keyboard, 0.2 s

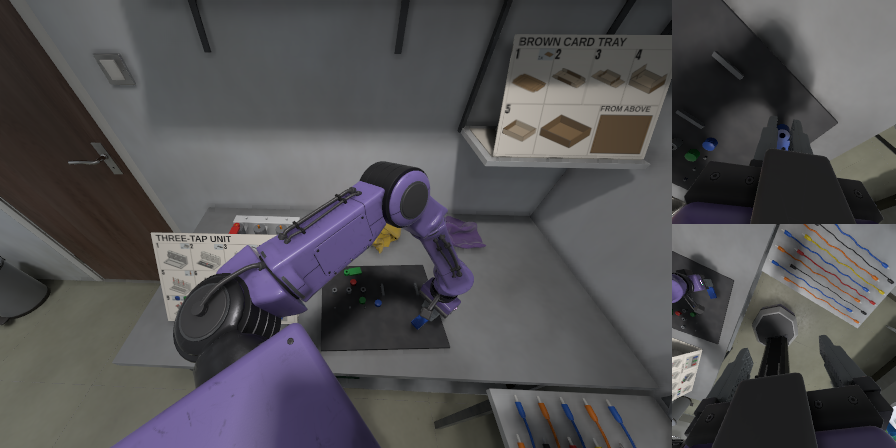R 370 290 -5, 0 100 0, 60 0 -80, 94. L 288 719 329, 0 100 1, 57 0 -82, 20. Base. Head 53 45. Camera 782, 0 71 70, 100 0 0

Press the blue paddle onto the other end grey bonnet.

L> a34 r26 w35 q4 x8
